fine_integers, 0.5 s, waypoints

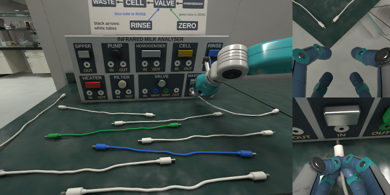R 625 -263 62, 71 -4 -71, -54 -68 -50, 0, tips 0 -4 122, 3 0 121, 0 8 123, -10 0 122. L 330 299 341, 0 0 -100, 0 -100 0, 40, tips 0 27 123, 27 0 123, 0 -27 123, -27 0 123. Base. Head -5 26. Camera 169 -7 269, 90 -7 -44, -8 -100 0
62508,-26342,6201,-24370,10888,-10345,0,0,-404,12229,327,0,12137,0,828,12255,-1011,0,12242,32973,29878,34103,-31415,-2,25,4011,0,2700,12298,2653,0,12278,0,-2651,12278,-2652,0,12278,0,0,0,-790,4515

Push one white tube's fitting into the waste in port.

62937,-26387,6003,-23641,10971,-11366,5,0,1642,10682,-2377,0,9807,0,-2096,9815,1866,0,9909,32975,29878,34102,-31415,-1,11,4056,0,2720,12304,2682,0,12287,0,-2682,12288,-2682,0,12287,-2,0,0,-811,4502
